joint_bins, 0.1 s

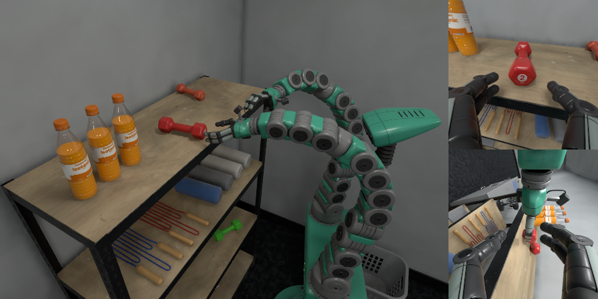R joints -25 -3 7 16 27 22 -30, 462 59 1566, 50 82 -28, 25 17 95, 56, tips 0 -37 146, 12 36 146, -12 36 146. L joints 4 -4 -3 18 17 15 81, 582 160 1539, 95 -10 -29, -10 -99 0, 80, tips 0 49 146, 12 -48 146, -12 -49 147. Camera 324 1015 2061, 21 -80 -56, -97 -25 0

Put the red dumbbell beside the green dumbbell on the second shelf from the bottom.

128 128 128 128 128 128 128 114 128 128 128 128 128 128 128 128 128 128 130 128 128 128 127 128 148 128 133 128 128 125 128 128 125 128
